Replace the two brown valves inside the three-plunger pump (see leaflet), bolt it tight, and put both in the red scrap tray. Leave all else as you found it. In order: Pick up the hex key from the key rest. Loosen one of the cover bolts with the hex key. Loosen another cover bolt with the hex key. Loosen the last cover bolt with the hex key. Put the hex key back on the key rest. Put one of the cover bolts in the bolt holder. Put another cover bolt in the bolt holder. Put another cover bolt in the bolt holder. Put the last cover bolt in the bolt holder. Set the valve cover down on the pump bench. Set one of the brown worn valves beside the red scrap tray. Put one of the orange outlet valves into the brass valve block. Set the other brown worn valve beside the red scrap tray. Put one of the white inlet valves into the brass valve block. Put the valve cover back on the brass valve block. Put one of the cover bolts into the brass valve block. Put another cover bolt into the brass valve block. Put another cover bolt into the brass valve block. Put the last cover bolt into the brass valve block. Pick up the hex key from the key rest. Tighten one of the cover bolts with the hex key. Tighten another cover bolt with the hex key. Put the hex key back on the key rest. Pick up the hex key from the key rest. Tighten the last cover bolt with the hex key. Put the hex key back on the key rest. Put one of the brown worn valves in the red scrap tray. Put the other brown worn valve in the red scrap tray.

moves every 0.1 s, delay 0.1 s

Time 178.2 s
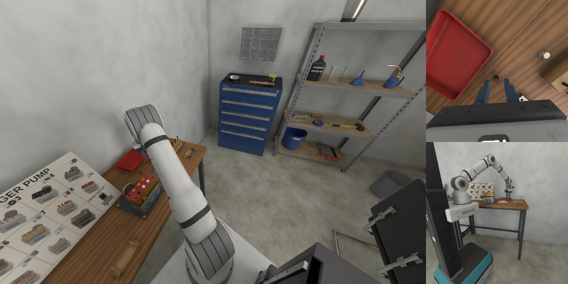C541 R397661408500600498588501548030e447561342 E449540

R534482543
R536494547
R534506546
R526514535
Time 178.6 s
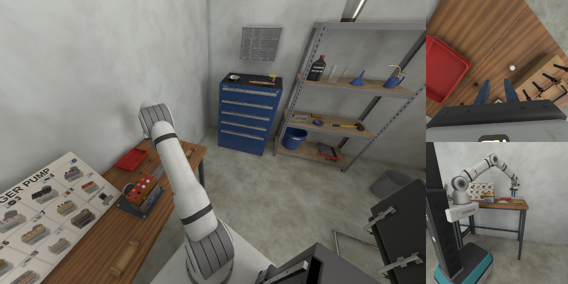C541 R412659428499600497588502548030e454567351 E449540

R515520519
R506517506
hold
R500502500
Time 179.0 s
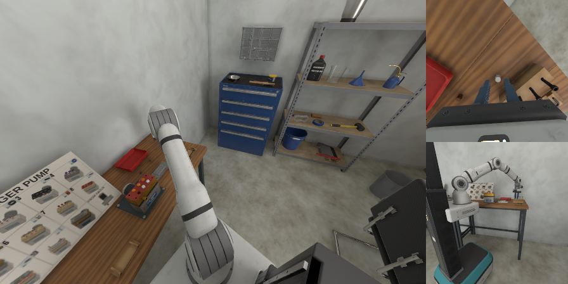C541 R415664431500600497588502548030e455572355 E449540

hold
hold
R501506499
R503511498
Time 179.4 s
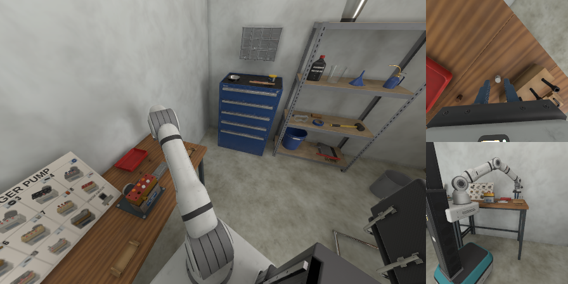C541 R415665431500600498588501548030e455572355 E449540

R502513498
R501510500
R500508500
R501506500
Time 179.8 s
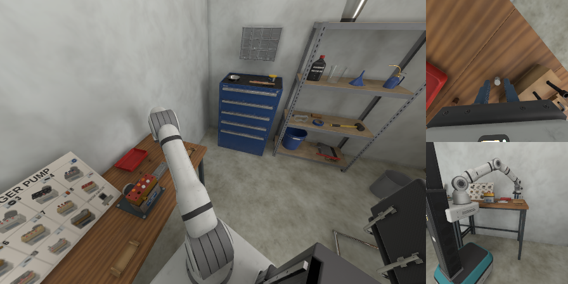C541 R415669430500600498588501548030e455573356 E449540

hold
hold
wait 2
R500500500500500500470
hold
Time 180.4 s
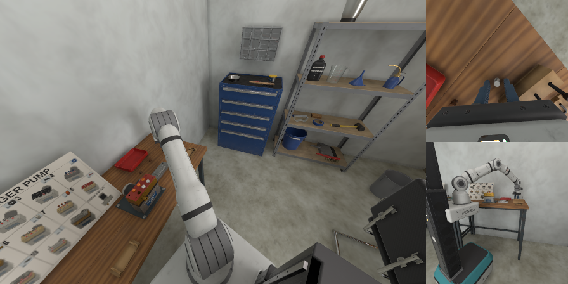C541 R415670430500600498588501548030e455574356 E449540

hold
hold
hold
hold
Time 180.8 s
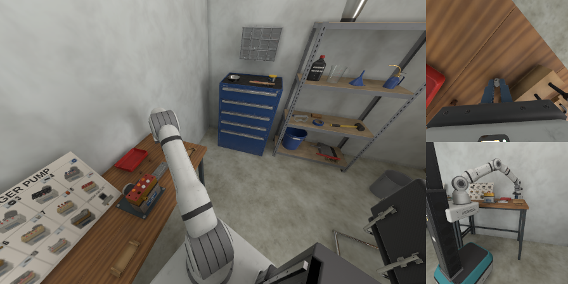C541 R415670430500600498588501548012e455574356 E449540

R500498499
R500490498
R498480497
R490468494
R480461489
